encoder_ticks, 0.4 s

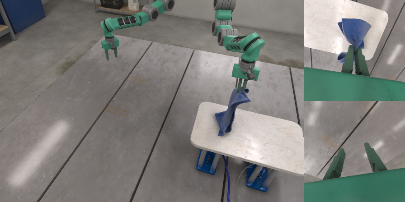R joints -8 38 27 34 42 -122 -40, 633 -143 337, 0 0 -100, 100 0 0, 56. L joints 52 27 56 35 51 -136 34, 396 734 506, 13 16 -98, 56 -82 -6, 8. Torso joints 300. Base. Camera 1242 1147 1224, -44 -58 -68, -81 59 2
1952,2479,2354,2434,2525,660,1598,56,2635,2356,2686,2451,2630,500,2429,8,300,0,0,2048

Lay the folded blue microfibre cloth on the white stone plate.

1952,2480,2353,2434,2525,660,1598,56,2695,2377,2561,2484,2514,660,2269,5,300,0,0,2048
